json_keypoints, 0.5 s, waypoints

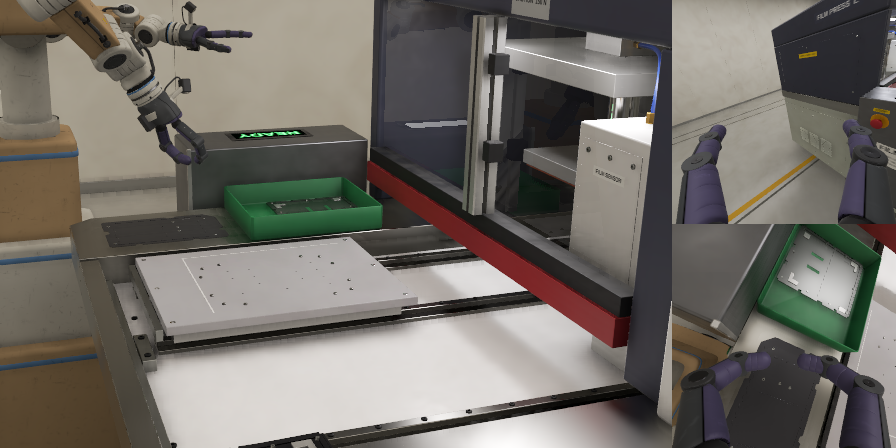R 280 -368 909, 53 -3 -85, 34 -91 24, 26, tips 0 -21 130, 0 21 131. L 525 300 1046, 82 -56 -7, -57 -81 -14, 126, tips 0 75 146, 0 -74 147. Camera -52 -2065 1340, 32 90 -30, 94 -33 1
{"right": {"points": [216.6, -364.9, 1010.5, 272.1, -347.2, 903.1, 287.6, -388.9, 913.9], "thumb": [0.0, -21.4, 130.1], "index": [0.0, 20.9, 130.6]}, "left": {"points": [426.4, 368.1, 1055.1, 483.5, 241.1, 1036.6, 566.7, 359.6, 1056.4], "thumb": [0.0, 74.6, 146.0], "index": [0.0, -74.1, 146.5]}}

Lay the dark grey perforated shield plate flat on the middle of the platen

{"right": {"points": [149.8, -329.2, 923.1, 205.9, -325.5, 814.6, 205.8, -370.7, 822.7], "index": [0.0, 20.8, 130.9]}, "left": {"points": [426.4, 368.5, 1055.1, 483.6, 241.5, 1036.6, 566.7, 360.0, 1056.4]}}
